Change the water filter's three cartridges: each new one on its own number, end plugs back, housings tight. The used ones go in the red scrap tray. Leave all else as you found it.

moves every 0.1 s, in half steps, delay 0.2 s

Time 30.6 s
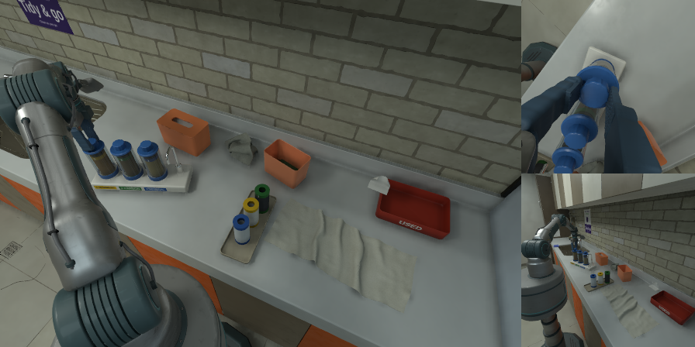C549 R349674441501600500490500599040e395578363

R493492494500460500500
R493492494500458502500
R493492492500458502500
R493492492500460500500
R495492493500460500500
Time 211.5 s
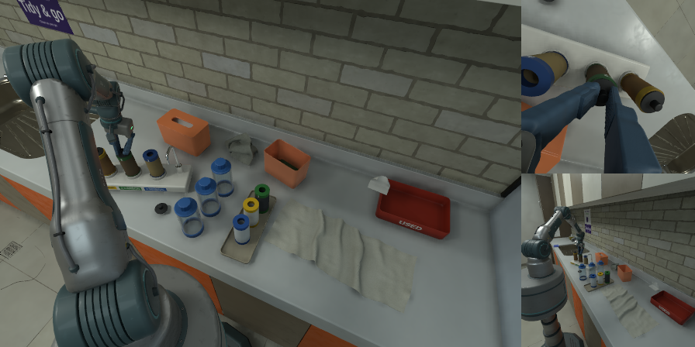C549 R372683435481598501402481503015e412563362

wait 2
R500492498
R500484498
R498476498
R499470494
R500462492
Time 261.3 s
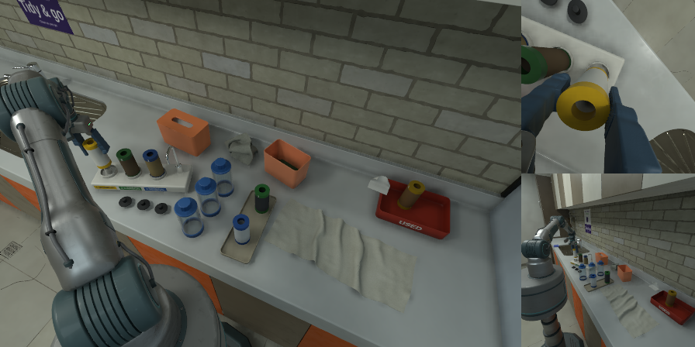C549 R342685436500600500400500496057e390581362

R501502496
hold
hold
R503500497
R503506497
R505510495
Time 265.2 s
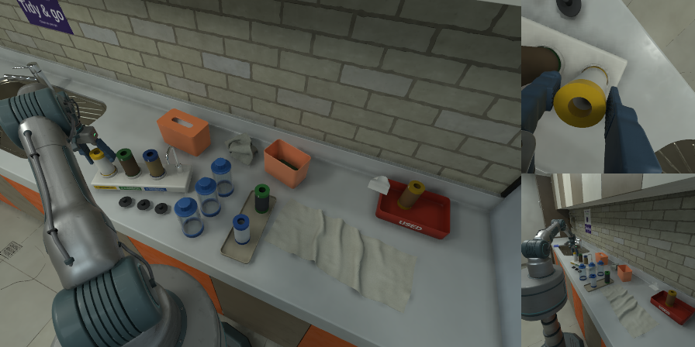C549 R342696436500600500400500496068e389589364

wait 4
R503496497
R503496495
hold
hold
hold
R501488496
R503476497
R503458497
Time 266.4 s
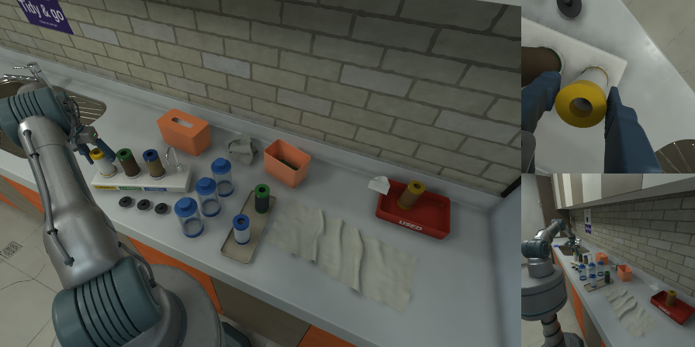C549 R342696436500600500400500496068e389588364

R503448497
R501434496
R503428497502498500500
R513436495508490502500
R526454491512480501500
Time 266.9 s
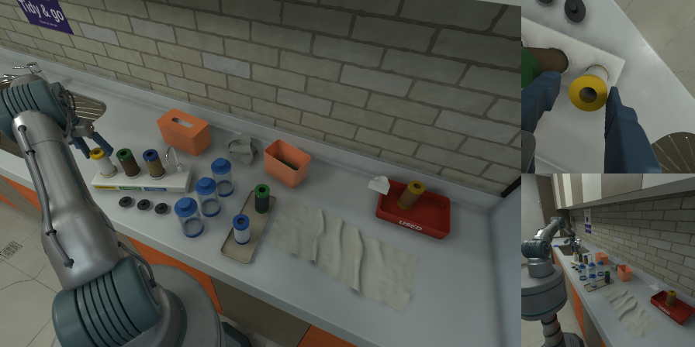C549 R342686435500600500400500496068e390582363

R537470490516474501500
R539480488518472502500
R540484486520470504500
R540484486520470504500
R542484486517470506500
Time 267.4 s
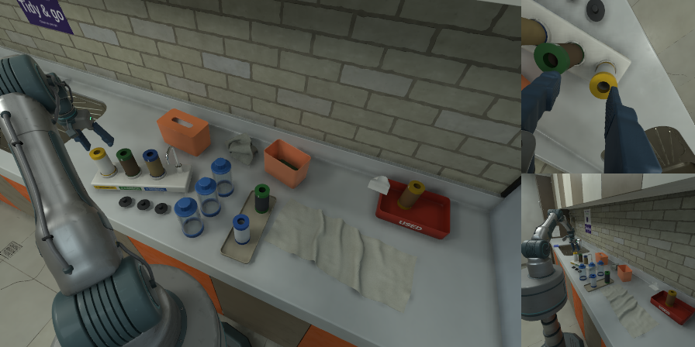C549 R347676435498600509402500482068e395566357

R541486488517472508500
R537488491520476510500
R529492496526484512500
R523496499530492515500
R518500502532498515500
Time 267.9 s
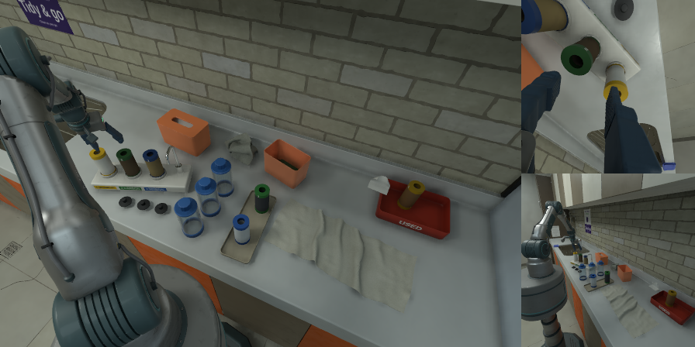C549 R357674432488597523410499457068e404552350

R516500503532502515500
R516500503531504517500
R515500505531504517500
R515502505531502517500
R515506505530502515500
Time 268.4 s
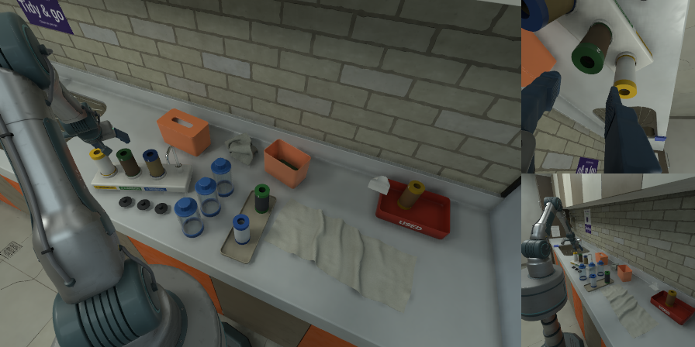C549 R362674433474584548412500453068e408547347

R512510503528502514500
R508524500520502510500
R507542497513502507500
R505552497
R503554497
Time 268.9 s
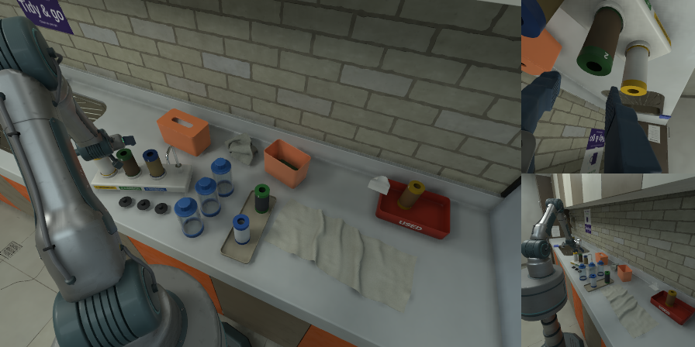C549 R366677435466566567411500454068e408550350

R500552498
R500550498
R501540496
R501526496
R501510496
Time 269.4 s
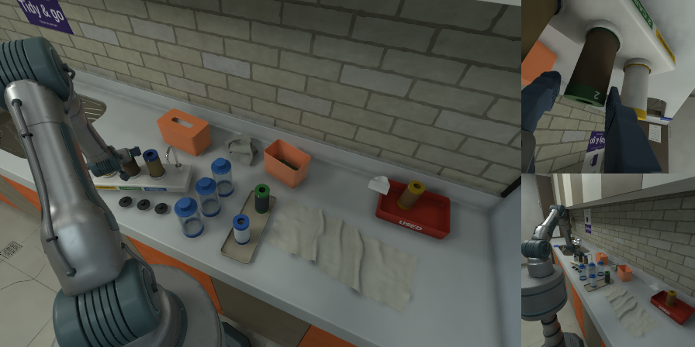C549 R366691435465564568411500455068e405561358

R501502496
hold
hold
R502498498500500500494
R506498501500500500489
hold
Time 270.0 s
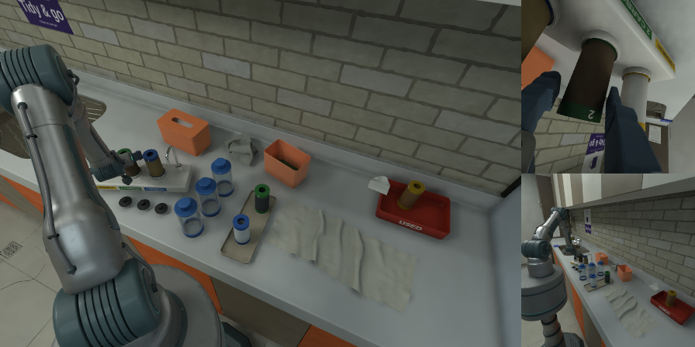C549 R366695435465564568411500455068e404564360

R504496499
R503496497
R503496497500502500495
hold
hold
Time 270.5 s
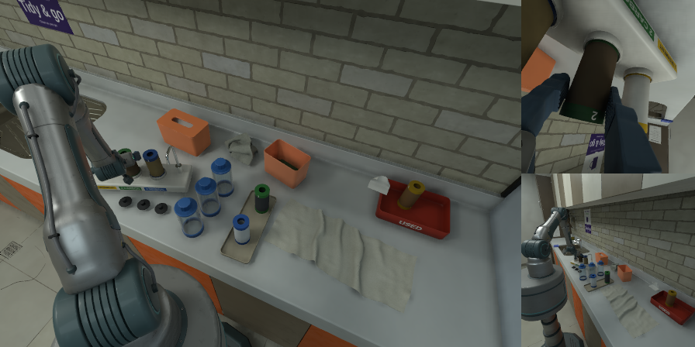C549 R367695435465564568411500455055e404564360

hold
R500496498500500500490
hold
hold
R501496496
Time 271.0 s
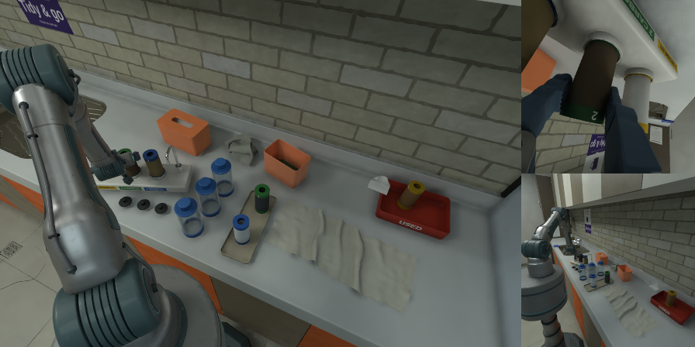C549 R367695435466565568410500456054e404564360

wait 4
R500488498
R500478498
R500468498
R499464496
R498462498
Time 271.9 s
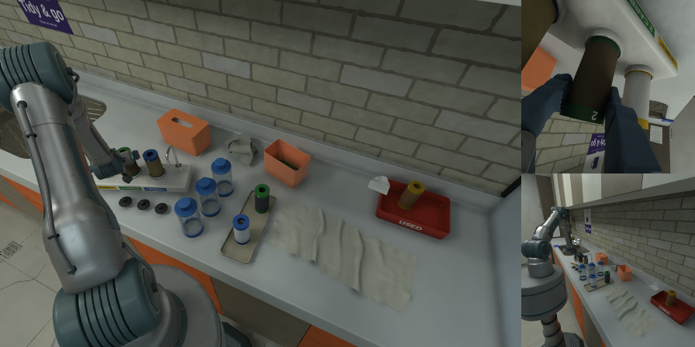C549 R367692435466565568410499456054e404563359

R500462498
R500452498
R503442497
R503424497
R502410498
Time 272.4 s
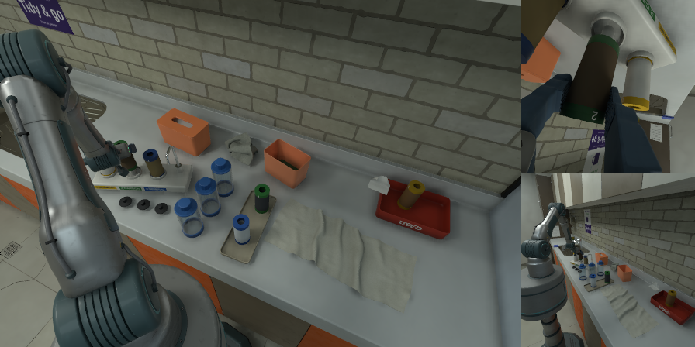C549 R367683435466565568410499456054e407556355

R502396498
R504390499
R514390501
R527398510502504498500
R554424524502510498500
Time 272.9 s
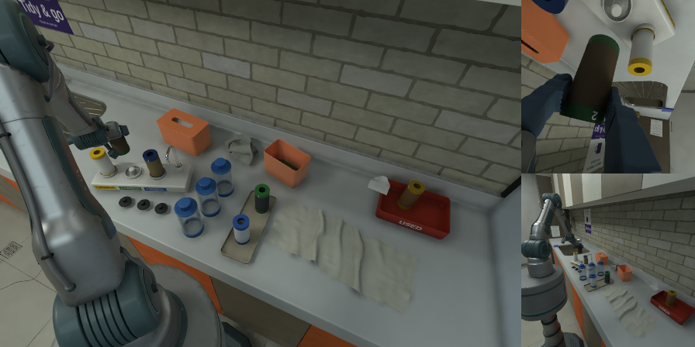C549 R367660435466565568410499456054e413542343

R580452536500516500500
R599476544500518500500
R603486545500520500500
R603492543502520500500
R601494542502520498500
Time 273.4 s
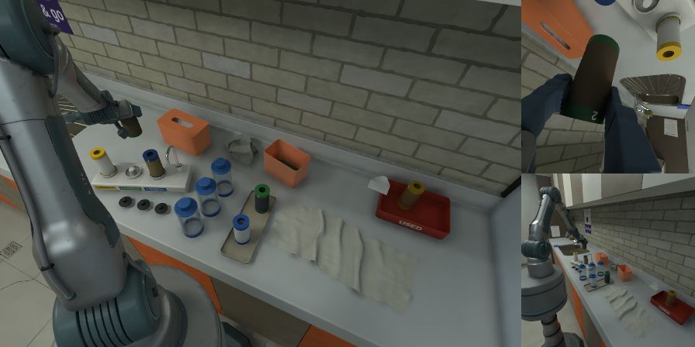C549 R385646444473565571406500465054e422534336

R602496540500518498500
R602496540500518498500
R606494539500520500500
R606494539502520500500
R607496537502518500500
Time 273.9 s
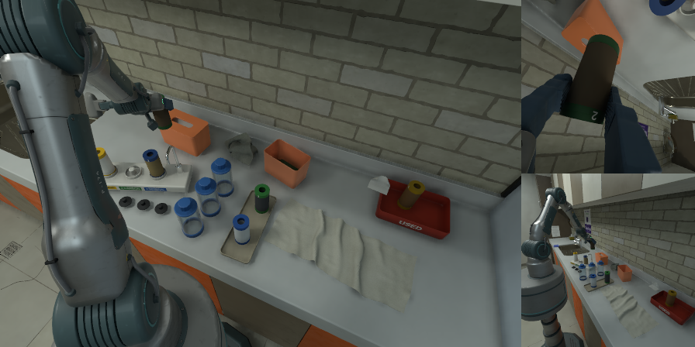C549 R410646455485565575402500481054e431535340

R607498535500518498500
R608496531500518498500
R607496527500518498500
R610498521500518500500
R612496522502518500500
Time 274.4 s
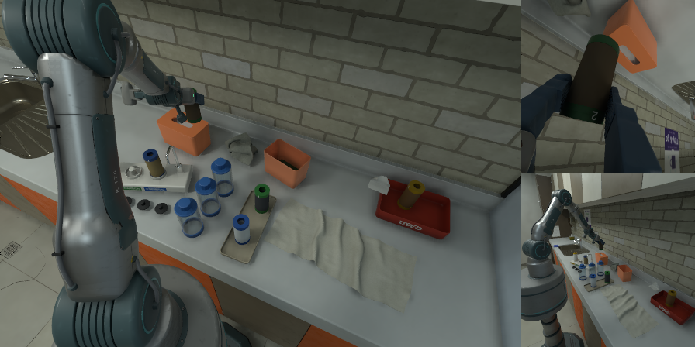C549 R436646465497565576400500496054e439538345

R613496518502518498500
R614496514500518498500
R612496510500518498500
R614498504500518500500
R615502500502516500500
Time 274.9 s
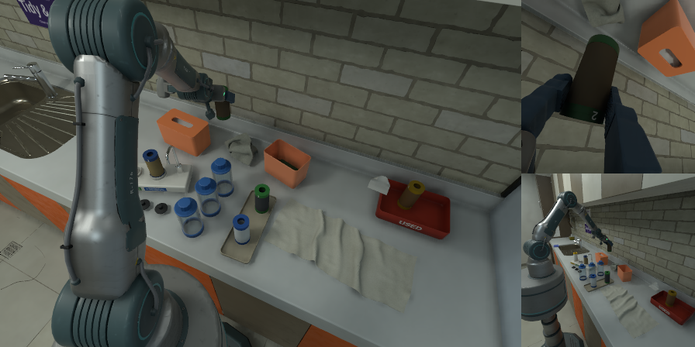C549 R464646470509565576401500511054e449541349

R613502498500516500500
R612500493500516498500
R612498491500518498500
R613498487502518498500
R613500487500516500500
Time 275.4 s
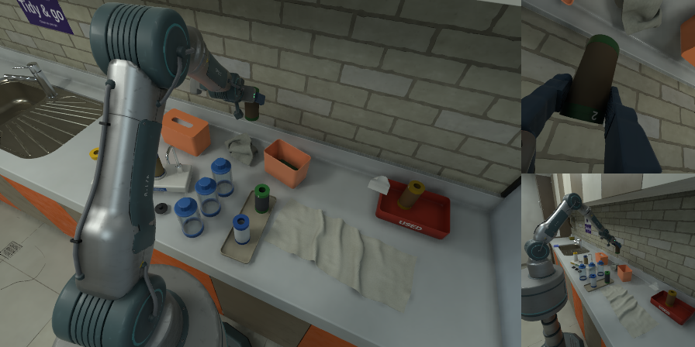C549 R491647471519565574403500525054e459545351

R614502483500516500500
R612502483500516500500
R613502479500516498500
R612502475500516498500
R615500471500516498500
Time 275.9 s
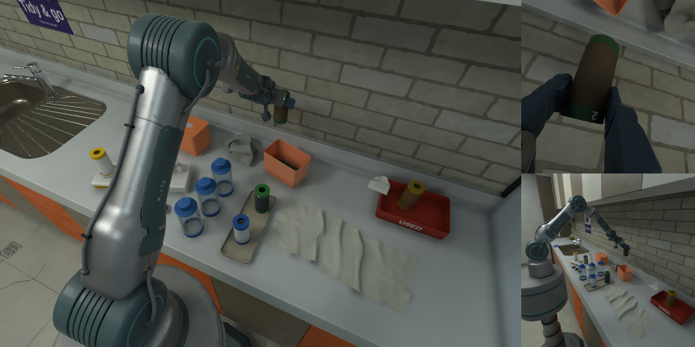C549 R519648469529565570408499539054e469549352

R613500469500516500500
R614502465500516500500
R613504459500516498500
R610506454500516498500
R607504451502516498500
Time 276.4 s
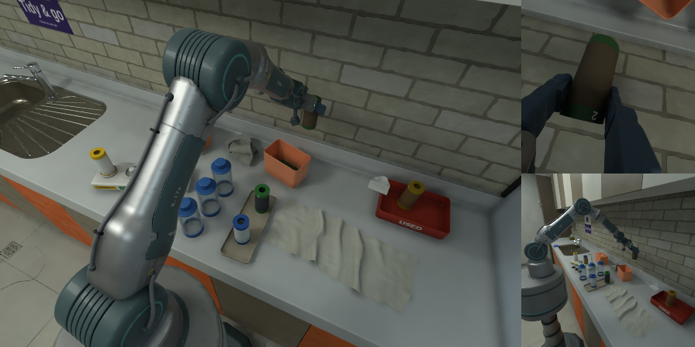C549 R547650462538565566414500551054e481554351

R605504451500516498500
R603508448500514500500
R605508451500514500500
R603510450500514500500
R601510448500514498500
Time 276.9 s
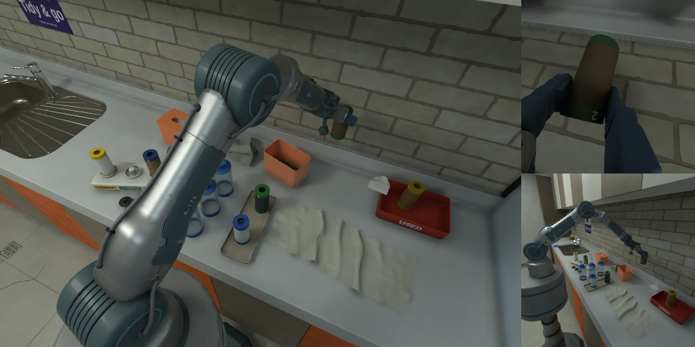C549 R573652451547565560421500562054e492559349

R596510443500514498500
R596508441500514498500
R597504439500514498500
R596506435500514500500
R590508433500514500500
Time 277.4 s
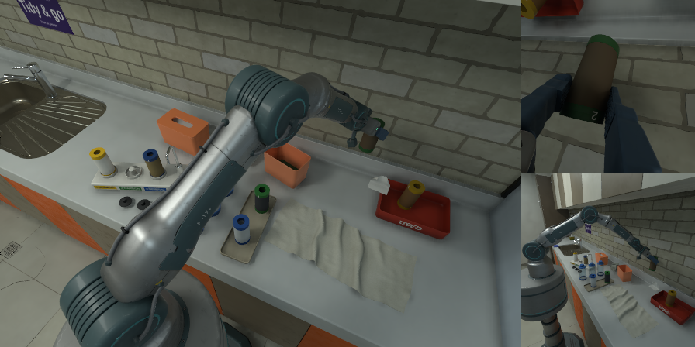C549 R598655439554565554429500571054e503566345

R586508431500514498500
R583510430500514498500
R579512427500514498500
R577512426500516500500
R576514424500514500500
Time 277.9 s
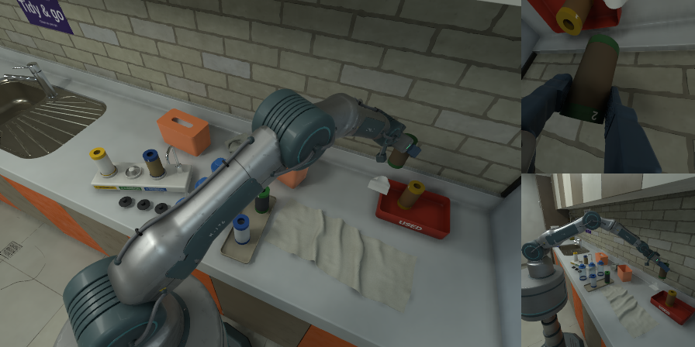C549 R621659422560565547438500579054e513573340

R576514424500514498500
R576516422500514498500
R576514422500514498500
R576516424500512500500
R571520427498512498500
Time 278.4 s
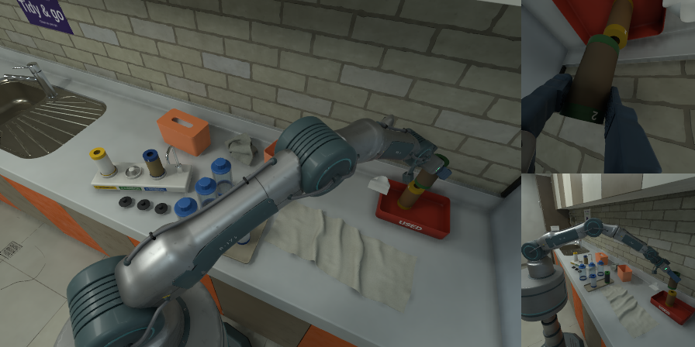C549 R641663404565565540448499586054e523582333

R553538442498510498500
R533558460500508498500
R512572480
R502574492
R495566497
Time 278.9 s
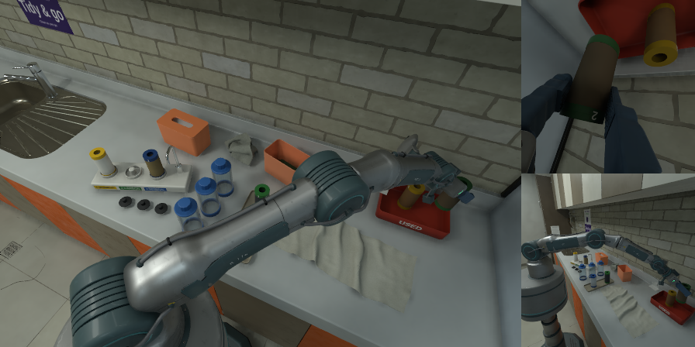C549 R656672390568565534455500589054e531597328

R494556499
R494540499
R494526499
R495508497
hold
